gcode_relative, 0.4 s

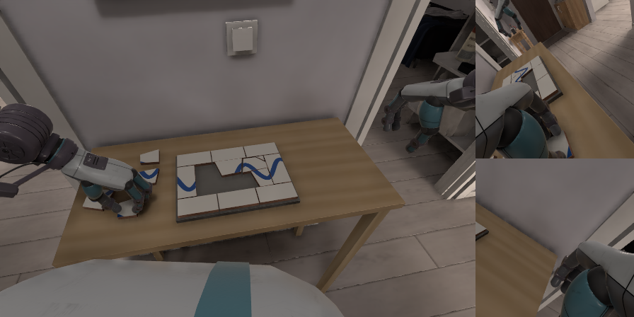R 614 -575 147, 1 0 -100, 98 21 1, 56, tips 21 20 153, 30 96 155, 6 96 155. L 472 80 30, 0 0 -100, -19 98 0, 27, tips 22 -35 153, 30 -80 154, 6 -84 154. Camera 153 -208 525, 70 4 -71, 4 -100 -1

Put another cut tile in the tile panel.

T1 G91 G1 X0.0 Y0.0 Z0.0 A0.0 B0.0 C0.0 S56.3
T2 G91 G1 X4.8 Y-11.7 Z31.0 A0.0 B0.0 C-6.1 S12.0
